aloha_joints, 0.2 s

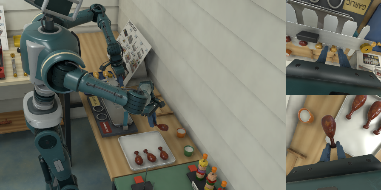R joints 79 40 -104 99 -118 76 116, 485 -214 81, 20 -20 -96, -76 -65 -2, 20. L joints 94 28 -108 118 73 -75 94, 395 68 164, 22 0 -98, 1 100 0, 33. Torso joints 499. Base. Camera -150 -1492 1209, 33 76 -56, 93 -34 9
[1.642, 0.487, -1.877, 2.066, 1.271, -1.310, 1.633, 0.30, 1.387, 0.698, -1.819, 1.730, -2.055, 1.329, 2.027, 0.18, 0.499, 0.000, 0.000, 0.000]

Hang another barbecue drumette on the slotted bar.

[1.647, 0.488, -1.873, 2.071, 1.278, -1.315, 1.635, 0.31, 1.451, 0.770, -1.859, 1.825, -2.080, 1.207, 1.593, 0.16, 0.498, 0.000, 0.000, 0.000]
